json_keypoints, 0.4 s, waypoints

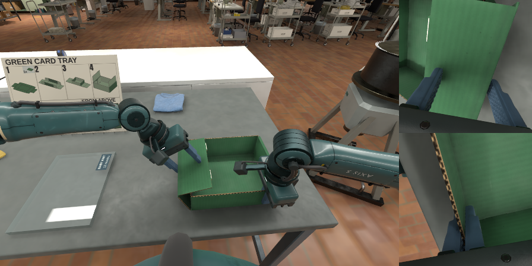R 341 -211 40, 7 -4 -100, 100 0 7, 2. L 442 -5 88, 0 -52 -86, 1 86 -52, 62. Base. Head -6 41. Camera 112 -9 492, 75 -7 -66, -10 -100 0
{"right": {"points": [332.2, -206.5, 159.7, 329.6, -211.0, 39.2, 352.0, -211.0, 40.9]}, "left": {"points": [442.7, 57.3, 190.7, 442.6, 30.5, 66.8, 441.8, -40.0, 109.4]}, "base": [0.0, 0.0, 0.000], "head": [-0.099, 0.721]}

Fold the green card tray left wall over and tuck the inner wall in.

{"right": {"points": [334.2, -205.7, 154.9, 330.8, -210.0, 34.6, 350.8, -209.8, 35.7]}, "left": {"points": [442.6, 45.8, 193.1, 443.1, 25.9, 67.9, 442.1, -46.6, 106.3]}, "base": [-0.1, 0.1, 0.000]}
